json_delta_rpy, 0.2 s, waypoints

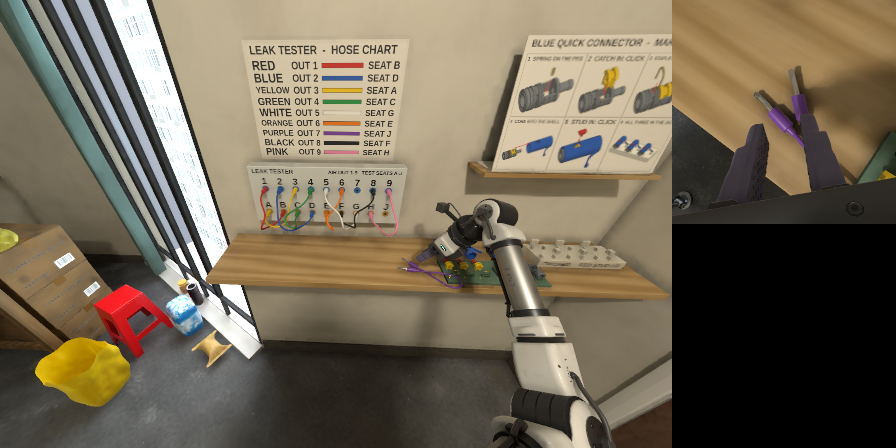R 755 -298 926, 40 37 -84, 64 -77 -4, 27. Base. Camera 259 -5 1365, 84 -5 -54, -6 -100 0

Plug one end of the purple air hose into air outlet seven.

{"arm": {"position": {"x": 11.4, "y": -10.7, "z": -6.0}, "rotation": {"roll": -2.7, "pitch": -0.2, "yaw": 6.2}}}
